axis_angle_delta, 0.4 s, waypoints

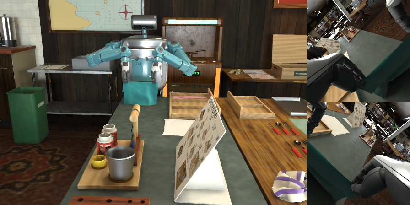R 511 -86 170, 0 0 -100, 100 5 0, 0, tips 15 32 124, 20 47 124, 4 45 125. L 504 106 170, -1 0 -100, -100 5 1, 0, tips 15 -39 124, 21 -52 126, 4 -55 124. Base. Camera 2456 212 601, -96 -5 -28, -6 100 1

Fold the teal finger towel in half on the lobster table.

right position: 2.0 0.0 -2.8; rotation: 0.53 -0.16 0.83 0.1; thumb: 0.2 1.3 -0.4; index: -0.1 -0.9 -0.4; middle: 0.1 -0.3 -0.2
left position: 2.0 0.1 -2.8; rotation: 0.14 -0.56 0.81 0.4; thumb: 0.2 -1.3 -0.4; index: -0.1 1.2 -0.5; middle: 0.0 0.2 -0.1
base: 0.0 0.0 0.0
